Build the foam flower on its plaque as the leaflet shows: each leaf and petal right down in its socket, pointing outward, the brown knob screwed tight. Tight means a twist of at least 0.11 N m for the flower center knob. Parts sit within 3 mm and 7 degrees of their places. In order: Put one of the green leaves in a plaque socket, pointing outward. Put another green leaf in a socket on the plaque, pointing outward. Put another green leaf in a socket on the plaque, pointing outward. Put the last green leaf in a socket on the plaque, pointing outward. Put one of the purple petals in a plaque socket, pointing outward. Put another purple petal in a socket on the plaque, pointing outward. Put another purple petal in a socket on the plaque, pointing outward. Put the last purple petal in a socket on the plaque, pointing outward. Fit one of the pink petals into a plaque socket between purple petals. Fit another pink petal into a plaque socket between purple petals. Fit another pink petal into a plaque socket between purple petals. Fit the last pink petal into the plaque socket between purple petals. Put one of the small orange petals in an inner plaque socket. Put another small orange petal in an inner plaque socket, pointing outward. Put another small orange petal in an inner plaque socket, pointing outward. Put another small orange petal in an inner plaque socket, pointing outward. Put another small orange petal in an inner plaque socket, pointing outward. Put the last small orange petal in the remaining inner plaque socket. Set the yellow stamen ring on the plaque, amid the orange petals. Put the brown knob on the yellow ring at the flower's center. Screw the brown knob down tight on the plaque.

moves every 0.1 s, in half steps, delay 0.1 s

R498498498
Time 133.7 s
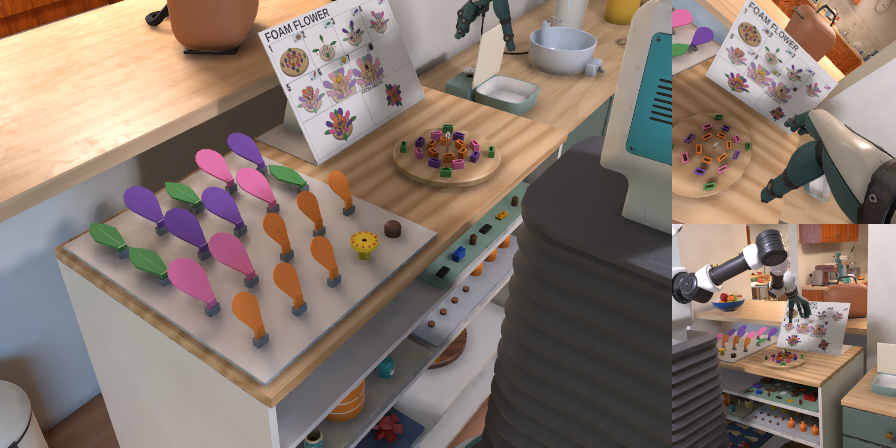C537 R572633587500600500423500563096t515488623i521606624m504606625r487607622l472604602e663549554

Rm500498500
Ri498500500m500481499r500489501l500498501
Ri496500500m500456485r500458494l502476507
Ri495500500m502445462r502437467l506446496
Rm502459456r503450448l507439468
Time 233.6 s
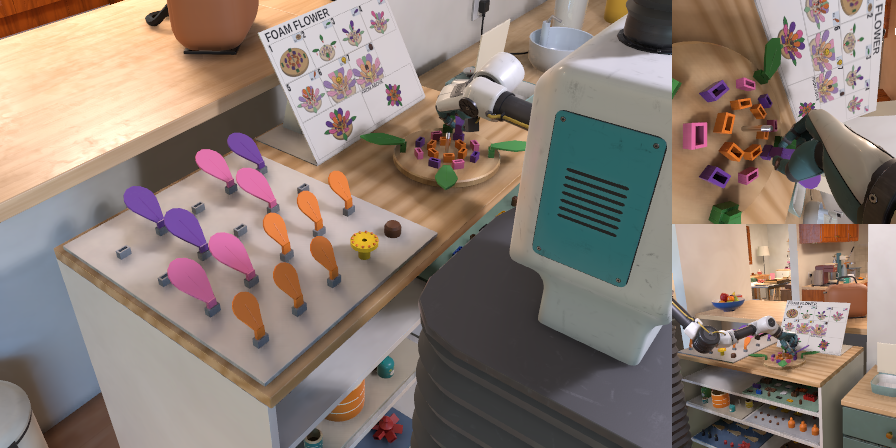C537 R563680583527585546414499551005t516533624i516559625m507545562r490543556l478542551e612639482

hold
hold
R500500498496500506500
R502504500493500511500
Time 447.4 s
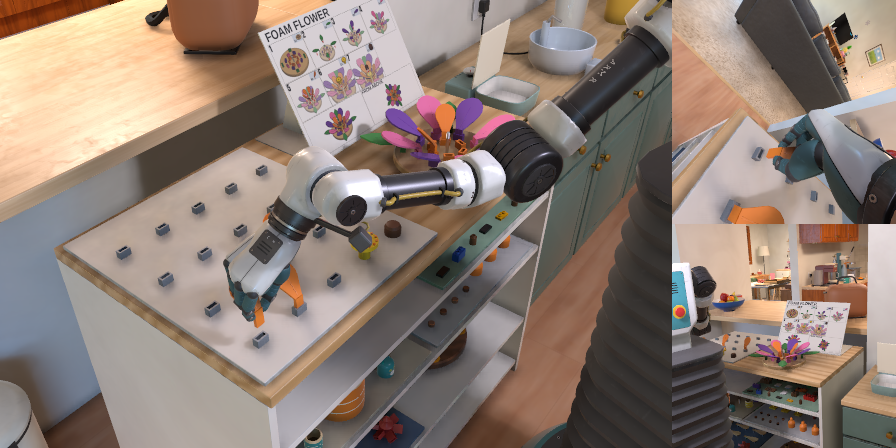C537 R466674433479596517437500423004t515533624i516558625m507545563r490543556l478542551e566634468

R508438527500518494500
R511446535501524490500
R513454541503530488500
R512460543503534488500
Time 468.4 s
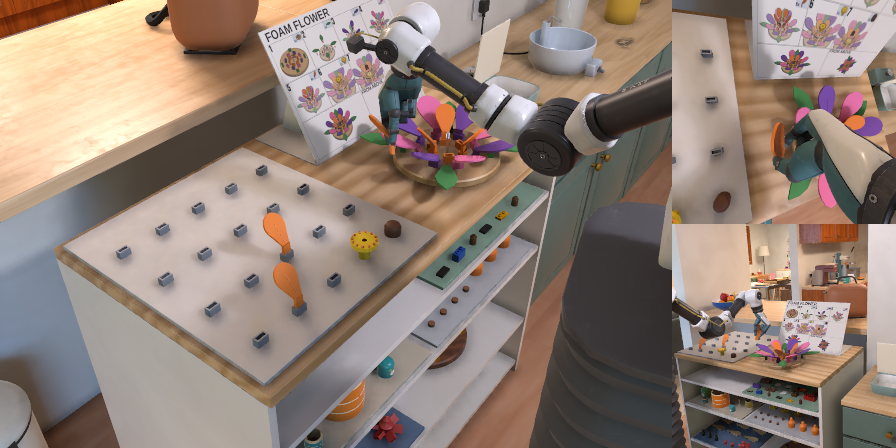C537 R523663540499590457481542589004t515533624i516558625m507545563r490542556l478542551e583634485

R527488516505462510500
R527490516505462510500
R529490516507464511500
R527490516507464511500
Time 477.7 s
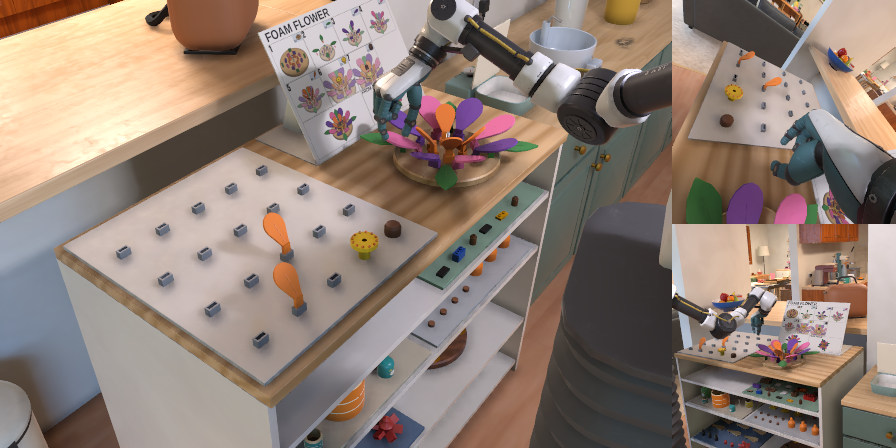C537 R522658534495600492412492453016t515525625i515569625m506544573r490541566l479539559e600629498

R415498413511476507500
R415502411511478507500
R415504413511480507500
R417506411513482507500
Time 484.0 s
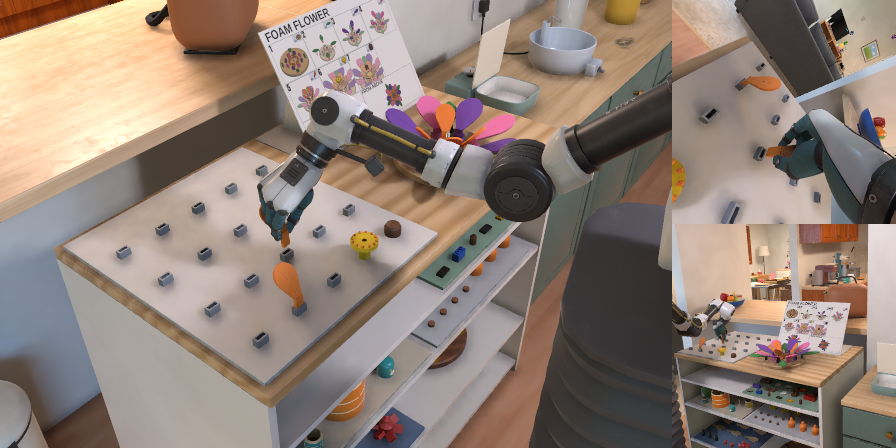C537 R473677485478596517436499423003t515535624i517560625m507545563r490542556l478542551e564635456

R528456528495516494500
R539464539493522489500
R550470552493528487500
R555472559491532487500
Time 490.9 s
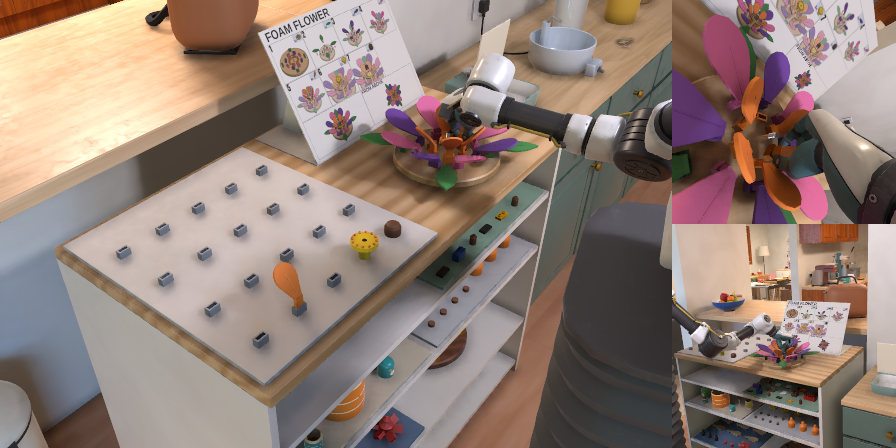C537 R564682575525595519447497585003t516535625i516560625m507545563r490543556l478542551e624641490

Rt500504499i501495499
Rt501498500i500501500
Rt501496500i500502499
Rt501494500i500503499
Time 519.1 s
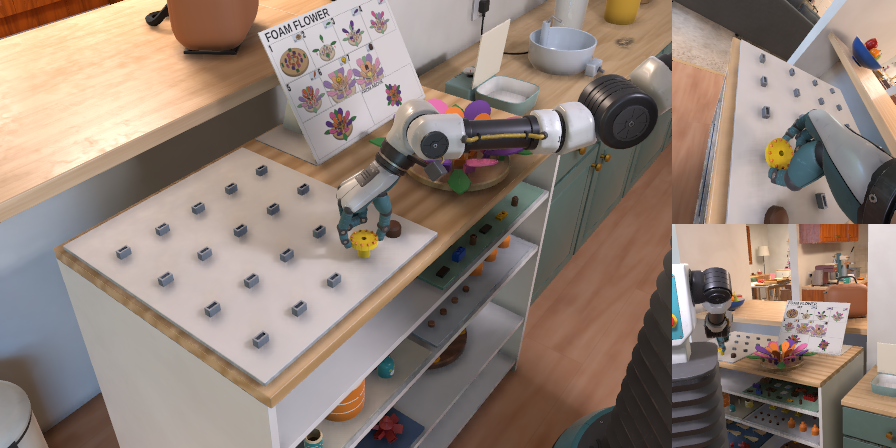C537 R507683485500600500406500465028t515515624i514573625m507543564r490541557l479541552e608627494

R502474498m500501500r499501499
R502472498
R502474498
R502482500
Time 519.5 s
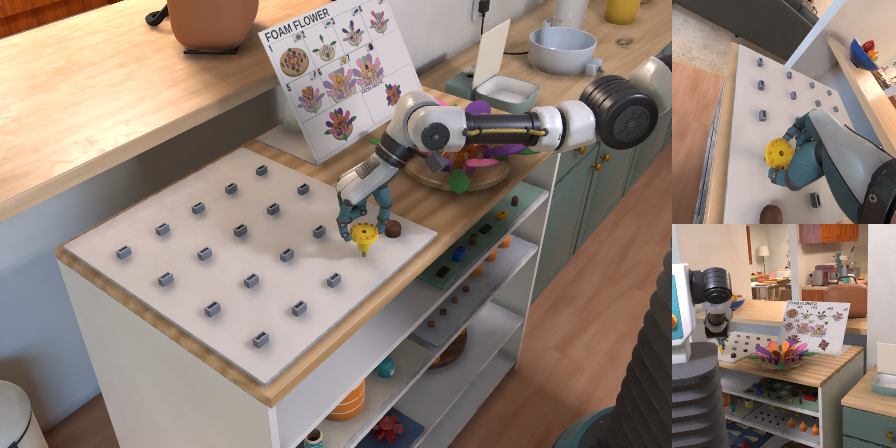C537 R507678485500600500406500465029t515515624i514573625m507545563r490542556l478542551e609627494

hold
hold
hold
R506478502496502500500t499516498i503486498r500501500
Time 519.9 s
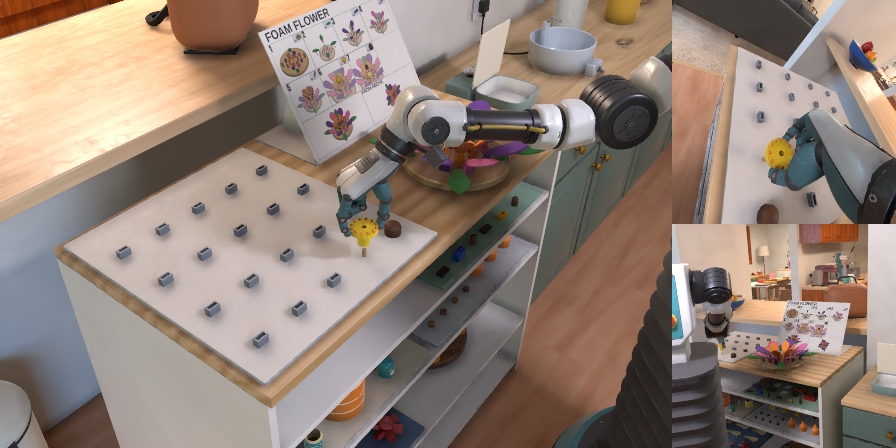C537 R507677485500600500406500465029t515515624i514573625m507545563r490542556l478542551e609627494

R509462511492506499500
R514456525484510499500
R519462538476514498500
R524464550470516498500
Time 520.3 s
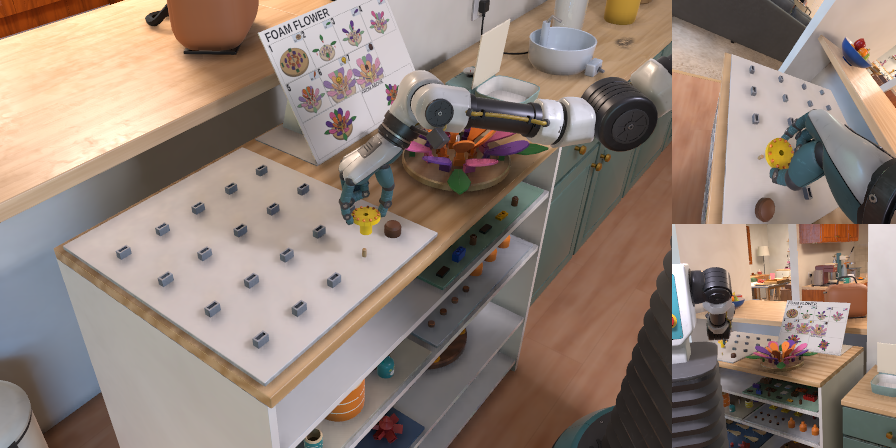C537 R508670489500600493405498469029t513516624i516574626m507545563r490543556l478542551e610629496

R527462560468516499500
R536462573466516499500t502514498i501484497
R545462582464516501500
R553460589468516503500
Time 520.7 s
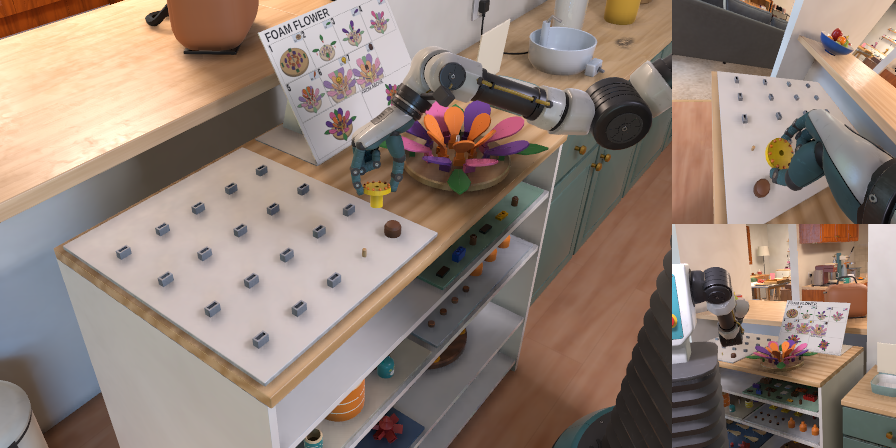C537 R514664501499596471402493482029t513516624i516574626m507545563r490543556l478542551e615636509

R556458593471516506500
R560460593478514504500
R563462592484512505500
R565464586492512503500
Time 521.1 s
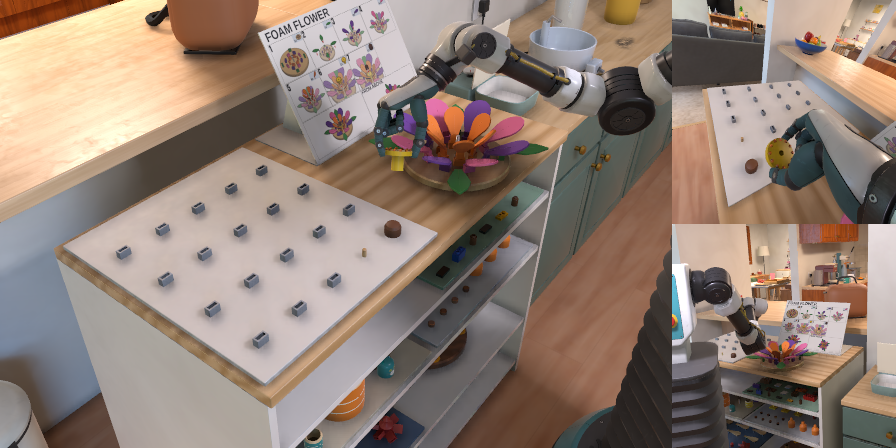C537 R525656519491589455401487494029t514516624i516574626m507545563r490543556l478542551e627641531

R567464586498512502500t502515498i501485497
R569466588506510500500
R569468588512508499500
R569472588520506496500
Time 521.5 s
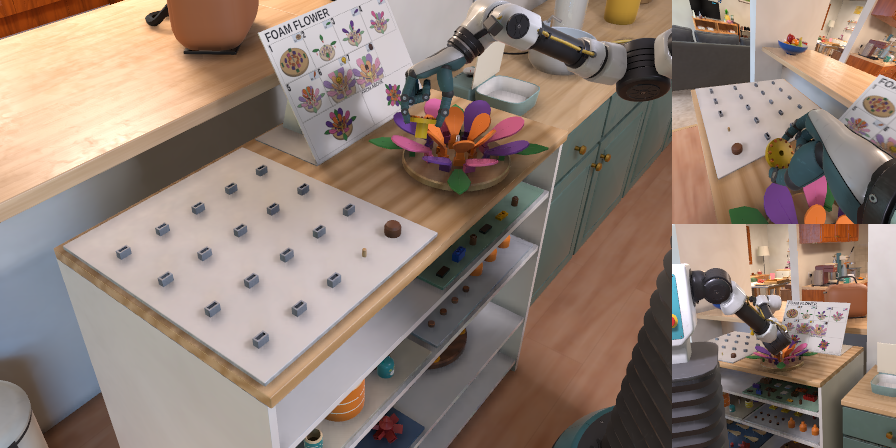C537 R536650535487588455401486501029t514516624i515574626m507545563r490543556l478542551e643637555

R565476584529504492500
R560484575533502489500
R555492567535500487500
R547504558537498487500
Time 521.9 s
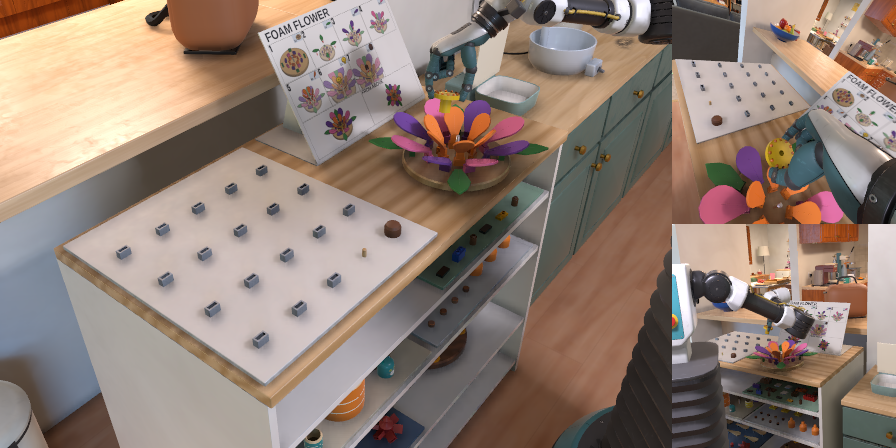C537 R551646555491596475400491502029t515516624i515574626m507545563r490543556l478542551e658619576

R540516553535496487500
R531540543529496488500
R523562532521498490500
R513570515
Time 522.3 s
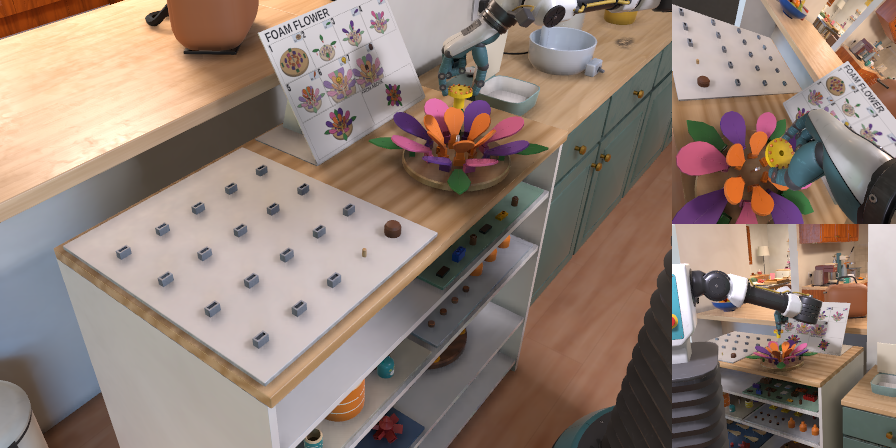C537 R558652566499600496400499499029t515516624i515574626m507545563r490543556l478542551e663606583

R506562502
R500546496502500500500
R500530496
R500514496
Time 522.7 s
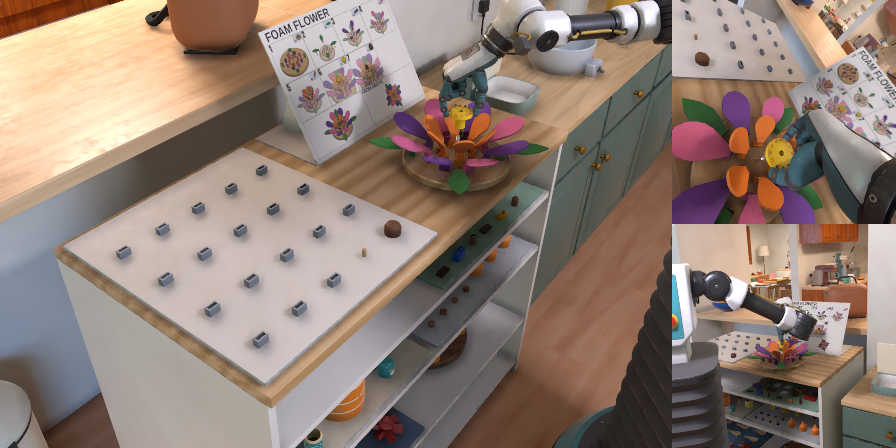C537 R559664567500600499400500499029t515516624i515574626m507545563r490543556l478542551e664619577

R500504498
hold
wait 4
R500498496
hold
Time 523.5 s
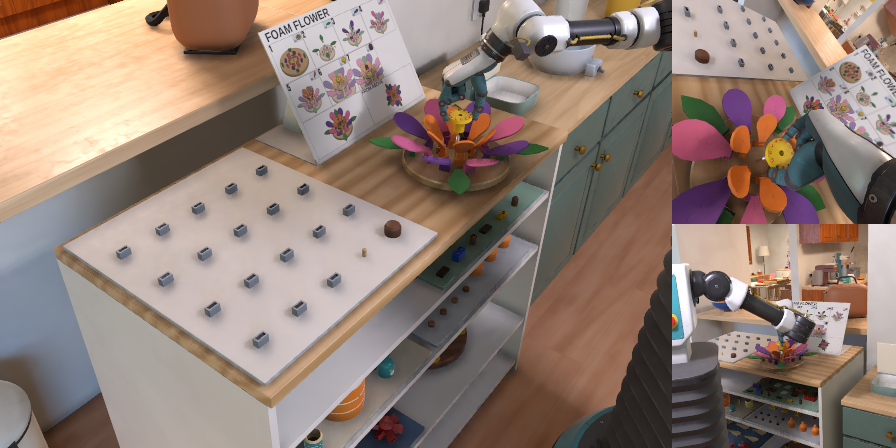C537 R559666567500600500400500499029t515516624i515574626m507545563r490543556l478542551e664622575

hold
hold
R498502496
R499506494500498502500
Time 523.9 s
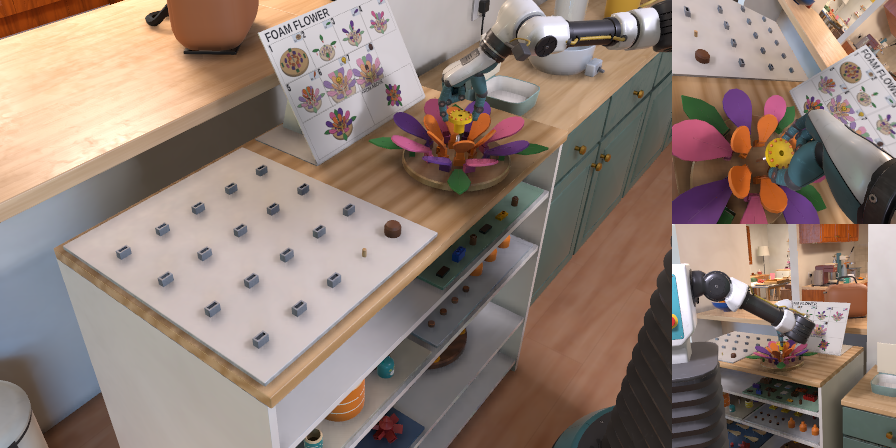C537 R559666567500600500400500499029t515516624i515574626m507545563r490543556l478542551e664622575

R501506492
R500502496
R500500496
R500500498
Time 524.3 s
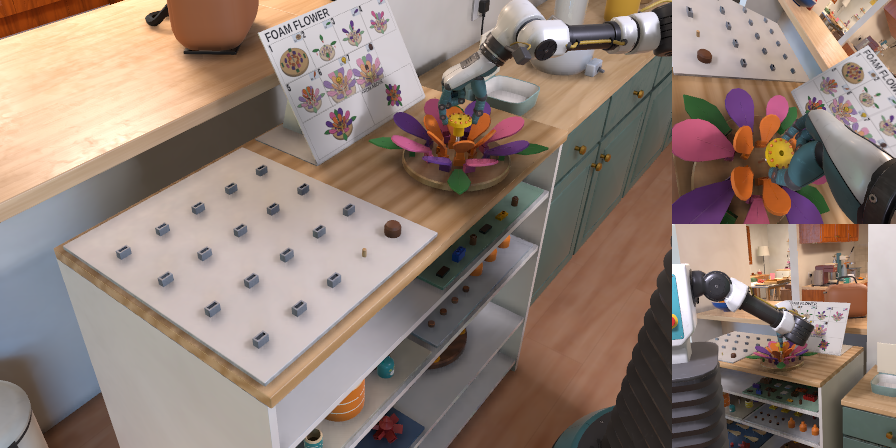C537 R559667566499600499400499498029t515516624i515574626m507545563r490543556l478542551e664624574

R500502496
R500502498
R500502498
R502504498
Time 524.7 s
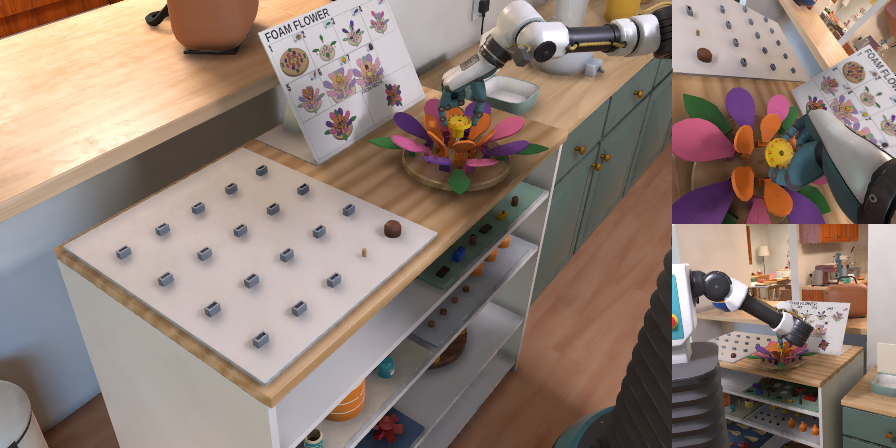C537 R559668566499600499400499498029t515516624i515574626m507545563r490543556l478542551e664625573

hold
hold
hold
R502506498498500502500
R502516500496502502500
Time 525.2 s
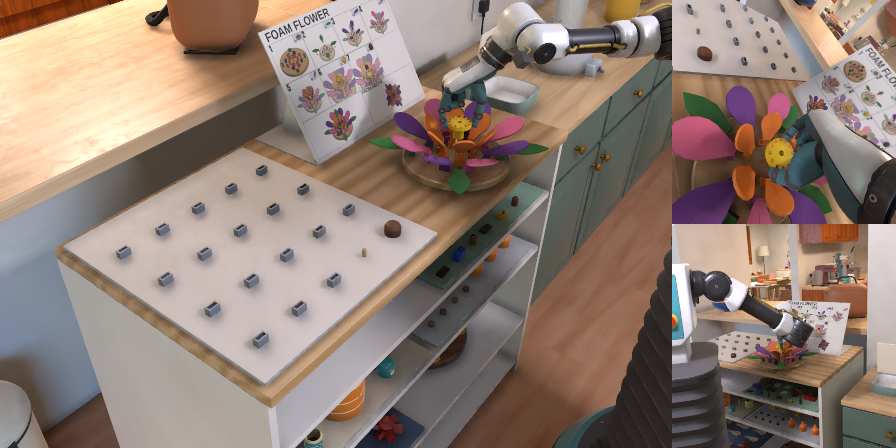C537 R559669566499600499400499498029t515516624i515574626m507545563r490543556l478542551e664626573

R502524500
R500524498
R500528496
R500528498
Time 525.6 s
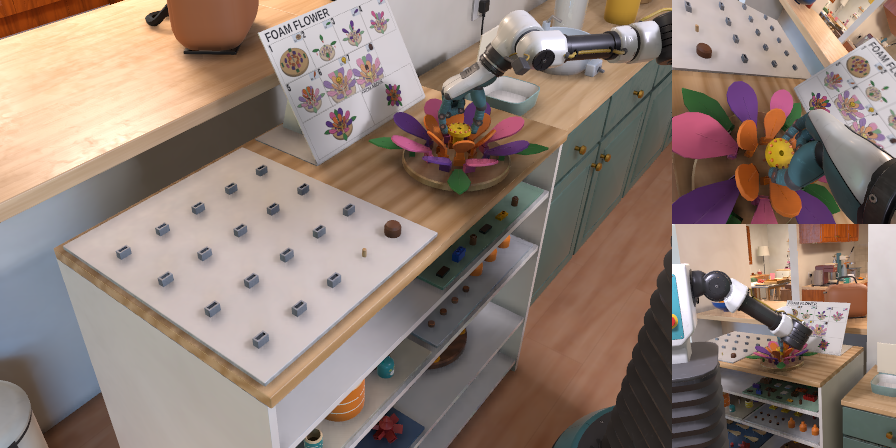C537 R559674566499600497400499499029t515516624i515574626m507545563r490543556l478542551e665628571

R500526498
R500520498
R500516498
R500510498
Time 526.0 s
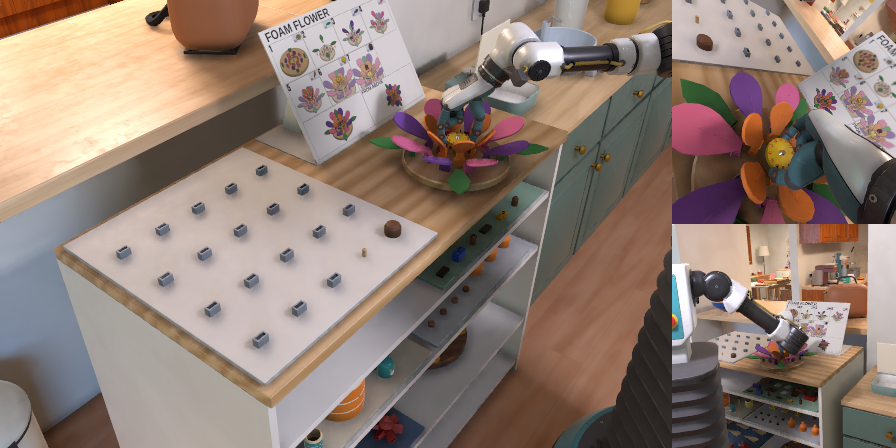C537 R559679566499600497400499499029t515516624i515574626m507545563r490543556l478542551e665632568

R500504496t500515498
hold
hold
hold
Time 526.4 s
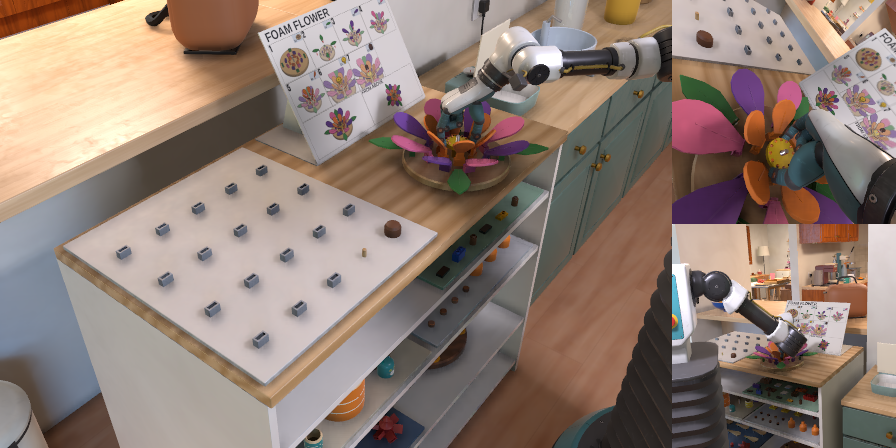C537 R559681566499600498400499499029t514516624i515574626m507545563r490543556l478542551e665634567

Rt500507499i501492499
Rt501500500i500500501
Rt500498500i500502500
Rt500496500i500504500
Rt500496500i500504499
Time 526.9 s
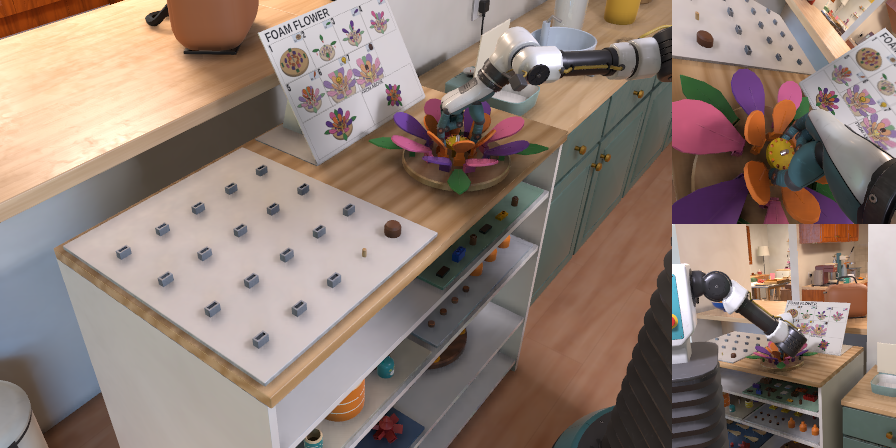C537 R559681566499600497400499499032t514514624i515576626m507545563r490543556l478542551e665634567

Ri500504500m500500501
Rt500501500m500499505r500498504l500498504
Rt501502500m500498507r500499504l500499503
R500488500m500498508r500498507l501498506
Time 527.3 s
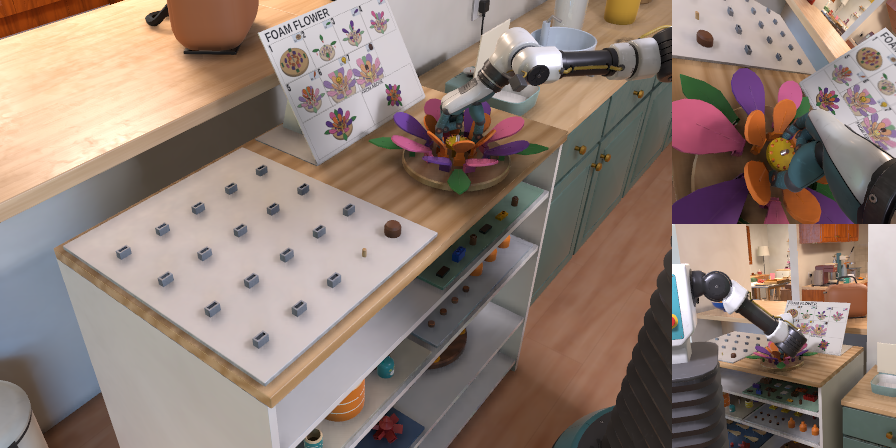C537 R559681566499600497400499499036t514512624i515580626m507544566r490542558l478540553e665634567

R500470500m500500506l501499504
R500450500r500499505l501499504
R502434498r500500502
R502430498m500500501r500500502
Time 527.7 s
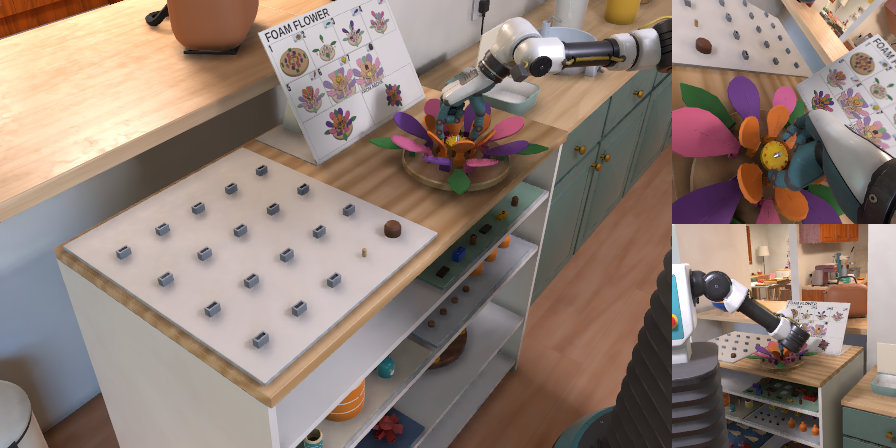C537 R559676566498600498400498499035t515513624i515580626m507544573r490540564l479539558e665630570

R500434498l500500501
R500452498
R500474498
hold
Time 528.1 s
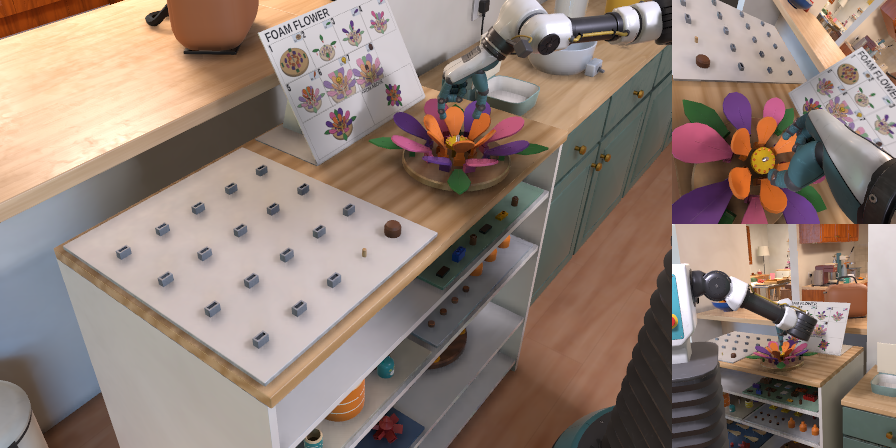C537 R559664567499600498400499499034t515513624i515580626m507544574r490540566l479539560e665620577

hold
hold
Rt500498500i501504500m499500504
Rt500490501i503512501m498505523
Rt500481500i505518500m498528544
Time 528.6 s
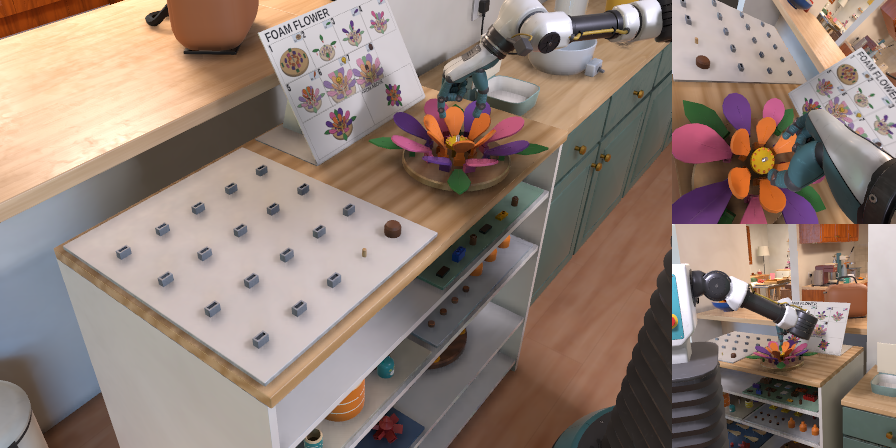C537 R559664567499600498400499499035t515513624i515581626m506543575r490540566l479539560e665619578

Rt500479499i505519498m501552544
Rt501485498m502552527
Ri504507498m501537506
Rm500517500
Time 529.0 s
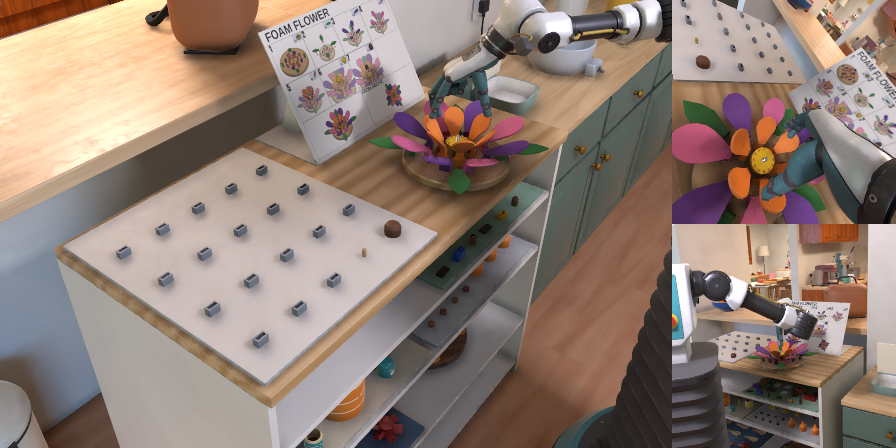C537 R559664567499600497400499499095t515489623i521604625m506595626r490540566l479539560e665619578

Rt500499500
R500494496t500505501i501492501m500493500
R497478492498498500500t500511501i500483501m500488500
R489464483496496502500t500514501i500485501m500488500
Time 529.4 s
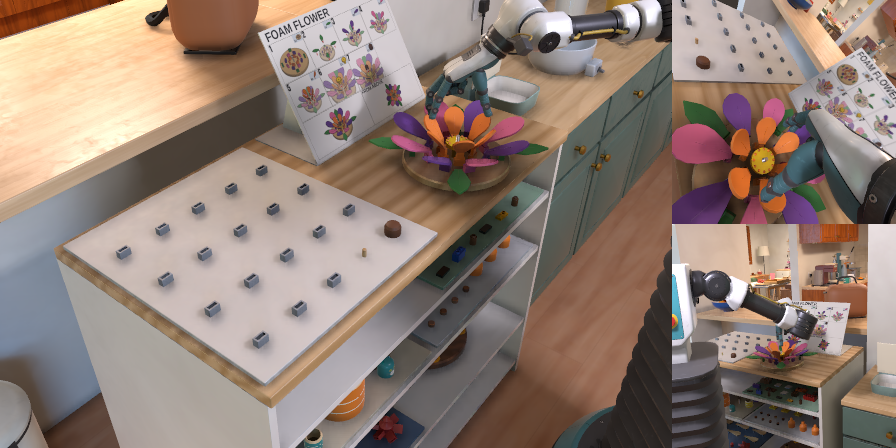C537 R559663566499600497400499499096t515490624i524600625m506601625r490540566l479539560e665619578

R477460466490494505500t500511501i500487500m500488500
R462468445481490506500i500487500m500488500
R452482426479484508500i500489500m500488500
R443494415479478508500t499502498i500495500m500495500
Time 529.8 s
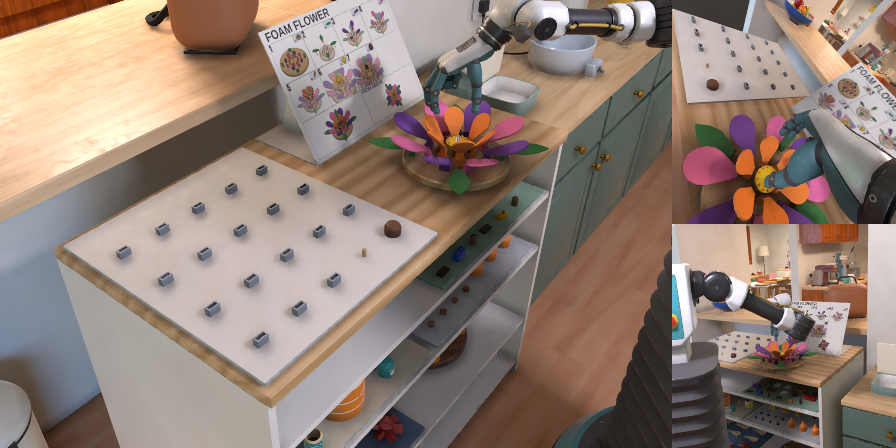C537 R554657558496599488400495494064t516504626i524581625m506585625r490540566l479539560e661621576

R438502405483470507500t500507499i500498500m500495500
R436506398487466507500t500509499m500496500
R437508394496462506500t500506500m500499500
R439512395502460504500t500503500i500497500m500496499r500500499l500500499
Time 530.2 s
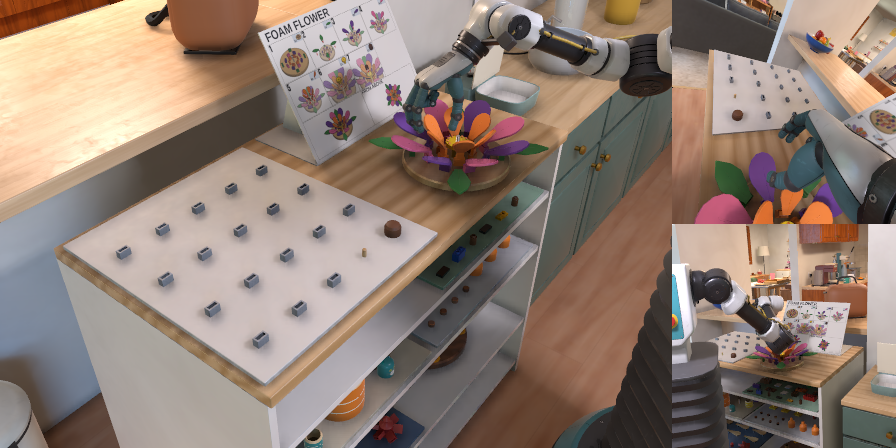C537 R541658539495597476404489474052t515511624i524578625m506578625r490540566l479539560e646636558

R439514393510458503500t500504500i500499500m500499500r501500500l501500500
R443520395514456503500t500504500i500498500m500498500r500500499
R446524397520456504500t500510499i500496499m500496499r500500498l500501498
R452530404524456504500t500502500i500501500m500501500r499500500l500501500
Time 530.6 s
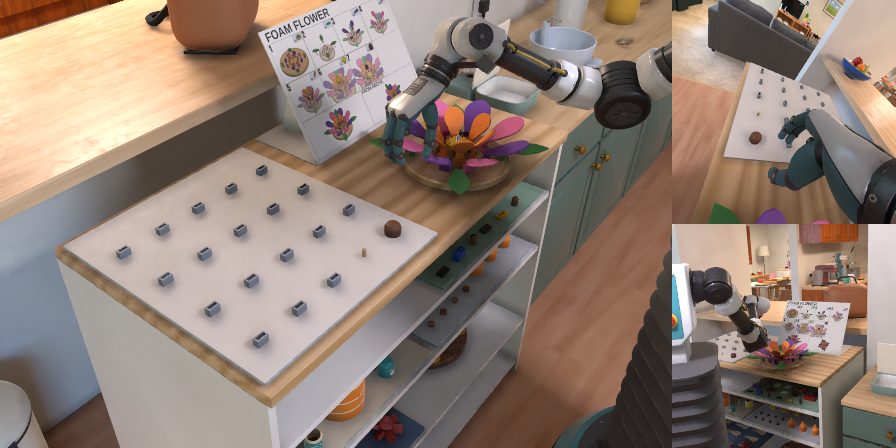C537 R529662518500598482416490446046t515515624i524576625m506576625r490540565l479539559e626640534

R463536417524460504500r500500501l500500501
R475544434522466504500
R485550459516478503500t500498500
R492552475510486503500
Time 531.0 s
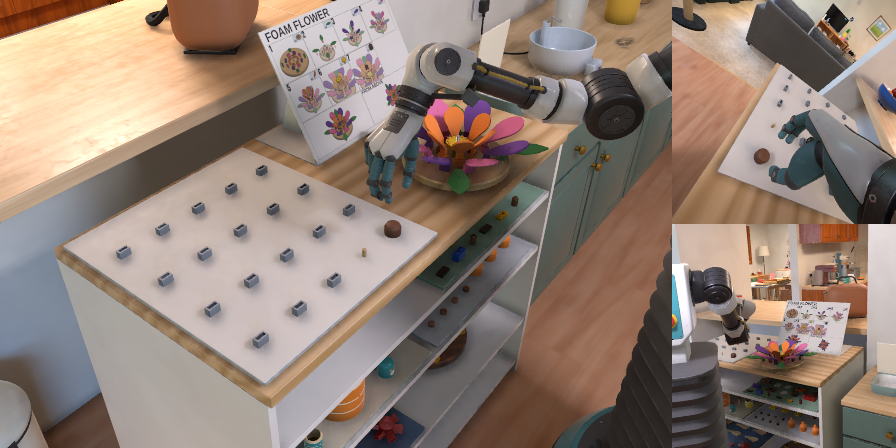C537 R522671503501600497433498425045t515517624i524577625m506577625r490540566l479539560e614634515

R497544490
R500532498
R502518500
hold
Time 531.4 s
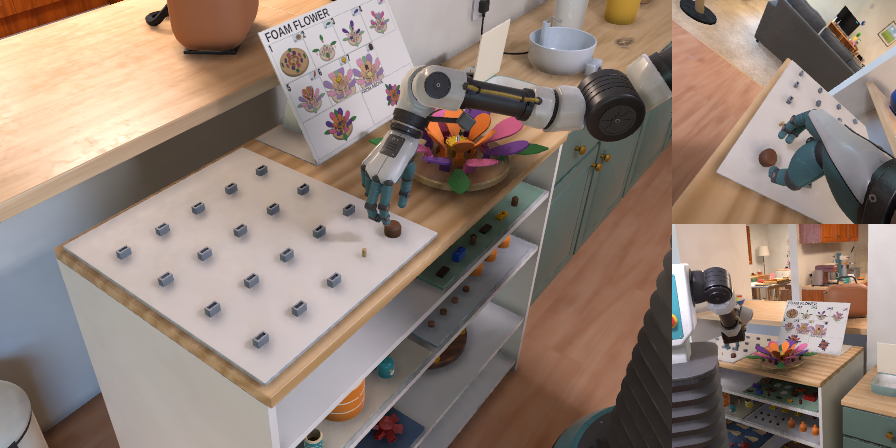C537 R521680502500600500436500423046t515516624i524577625m506577625r490540566l479539560e613633511

hold
hold
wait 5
R506504499
R508516499
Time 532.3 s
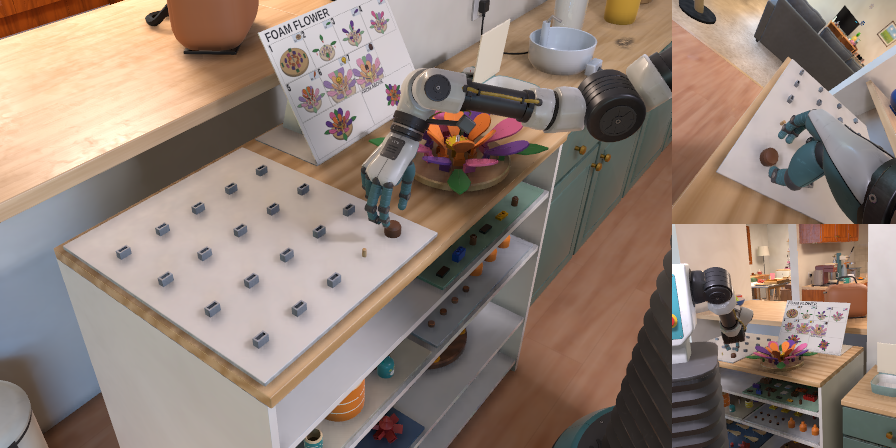C537 R521680502500600500436500423046t515516624i524577625m506577625r490540566l479539560e613634511

R508526501
R504528500
R502522498
R500516496502500502500
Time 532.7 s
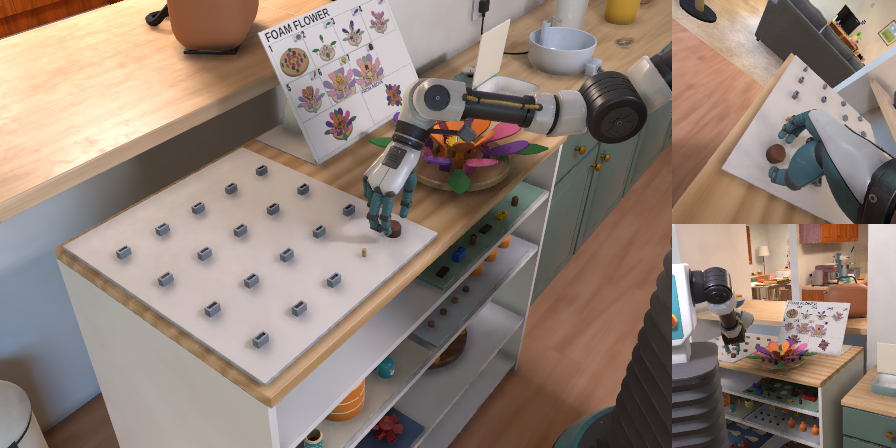C537 R522686502500600500436500423046t515516624i524577625m506577625r490540566l479539560e614634511

R502508496
R504504498
R502500500500500500500
R502498500
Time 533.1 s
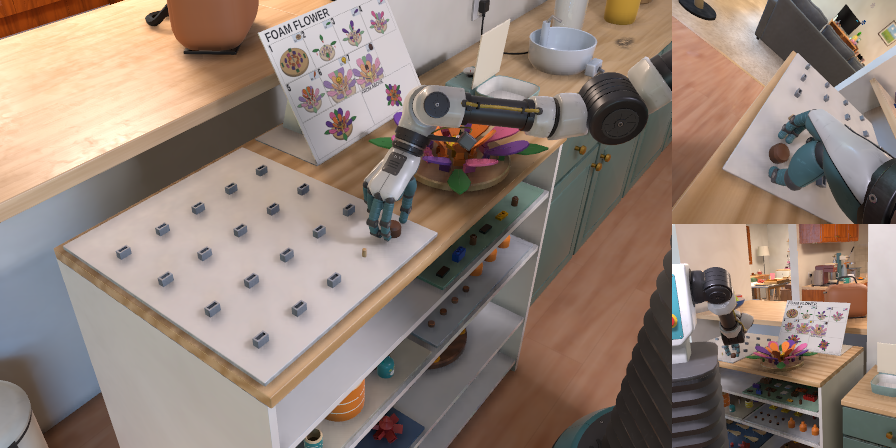C537 R522688502499600500436500423046t515516624i524577625m506577625r490540566l479539560e614635511

hold
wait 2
Rt500505500i500495500m500495500
hold
Rt500505500i500495500m500495500
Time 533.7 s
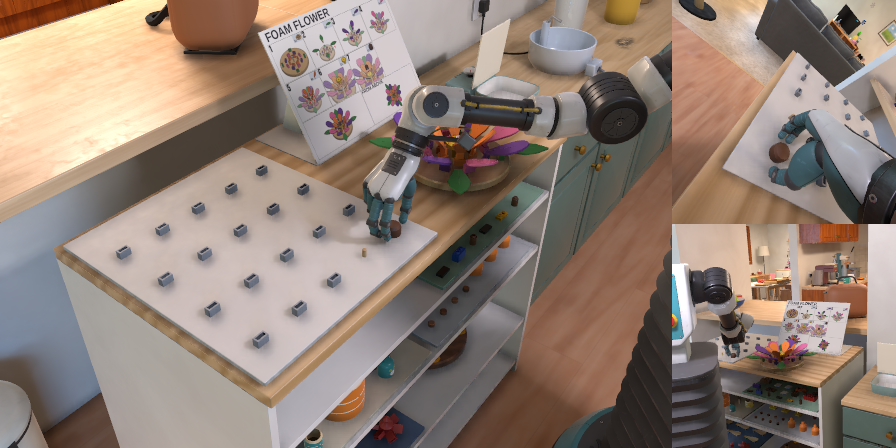C537 R522688502500600500436500423045t515517624i524576625m506576625r490540566l479539560e614634511

Rt500504500i500495500m500495500
Rt500504500i500495500m500495500
Rt500504500i500495500m500495500
Rt500504500i500495500m500495500
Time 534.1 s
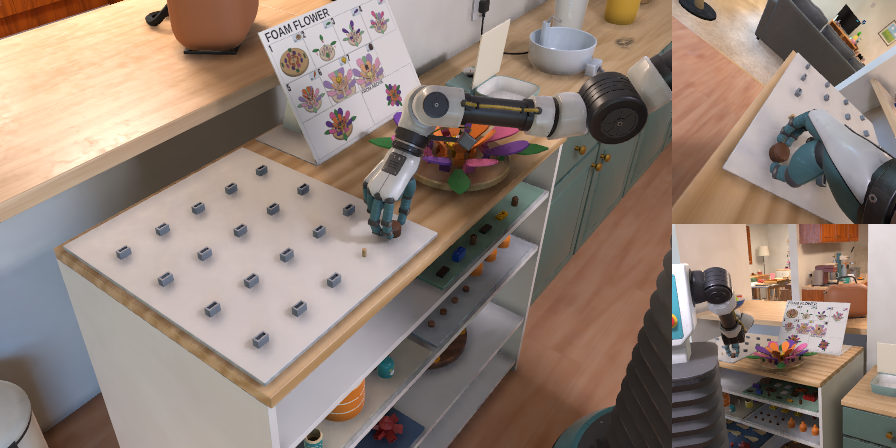C537 R522688502500600500436500423032t515523624i524569625m506569625r490540566l479539560e614634511

Rt500504500i500495500m500495500
Rt499500500i500499500m500499500
Rt500508498i499497499m500497499r500500499l500500499
Rt501517496i499493498m500494497r500500497l500500497
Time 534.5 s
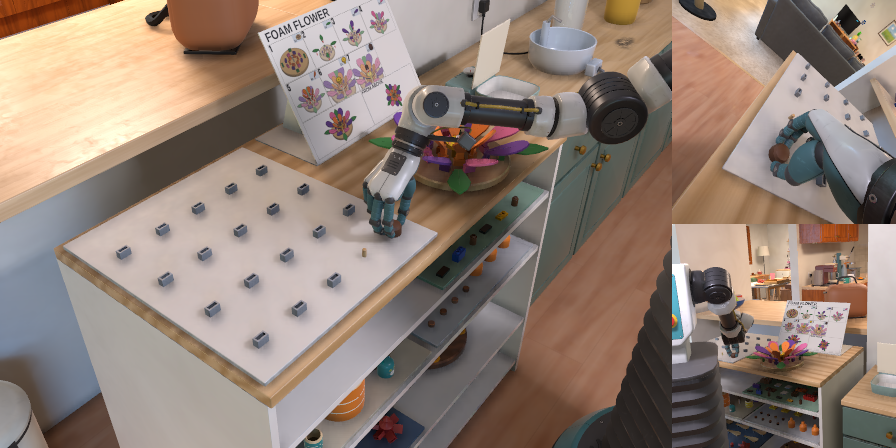C537 R522688502500600500436500423027t515524625i524565626m506566626r490540566l479539560e614634511

Rt502523493i499490497m500491496l501500497
Rt502521494r500500497
Rt502521494i498489497m499489496r500500497l501501497
Rm499488496
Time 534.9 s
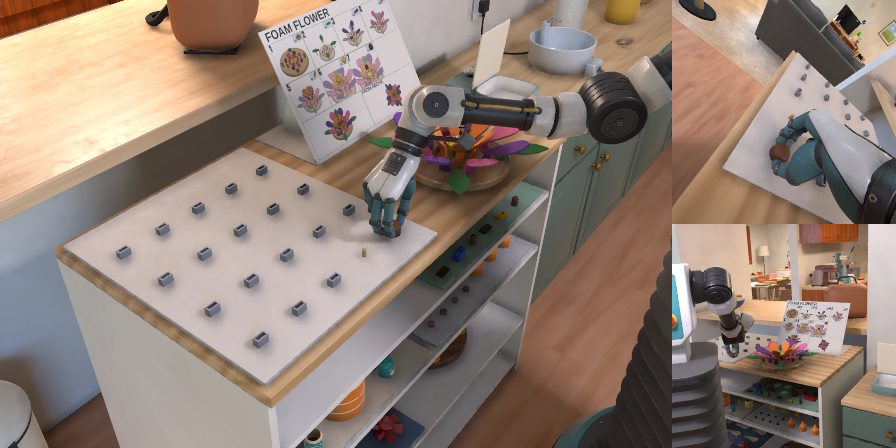C537 R522688502500600500436500423023t515527624i524565625m506566625r490540563l479539557e614634511

Rt502514496i499492498m500491497r500500497l500500498
Rm500492497r500500497l500500498
Rl500500498
R502494498t502515496r500501498l500501498
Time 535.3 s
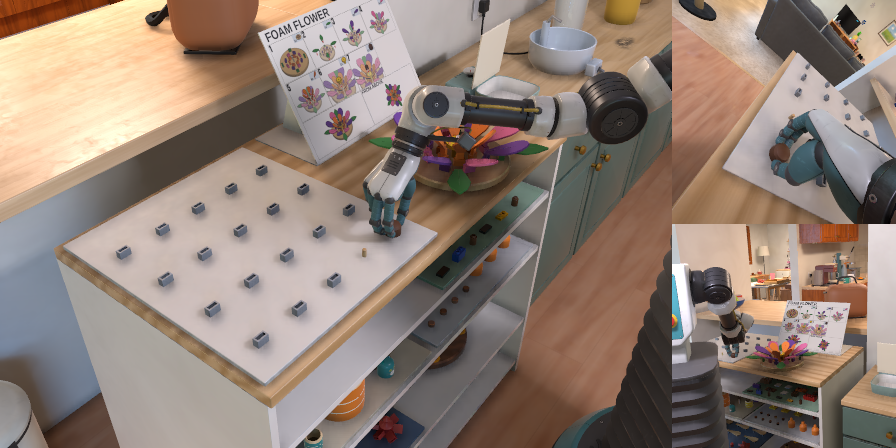C537 R522688502500600500436500423024t515526624i524564625m506565625r490540560l479540554e614634511

R502490498
R502486498
R502484498i498493498r499501499l500501499
R502480498
